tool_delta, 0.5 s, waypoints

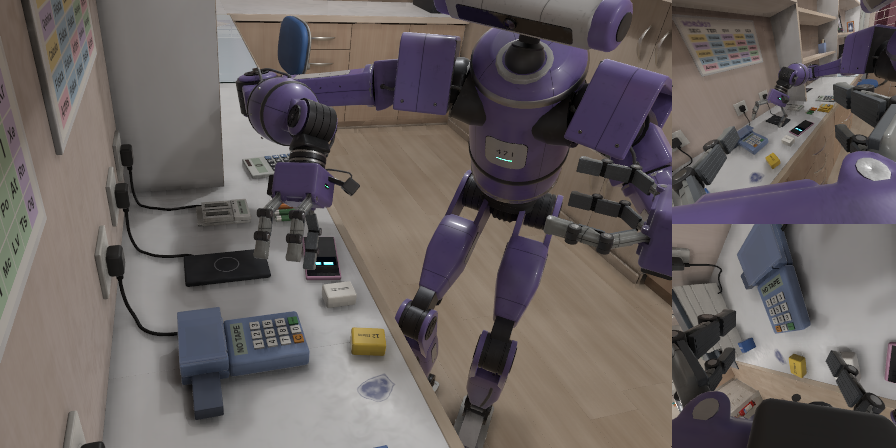R -33 526 709, -6 76 -65, 35 63 70, 128. L 321 326 614, -82 7 56, 56 -3 83, 128. Camera 640, 4 53 85, 100 -7 0

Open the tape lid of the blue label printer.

R523486498505513484500 L500500500
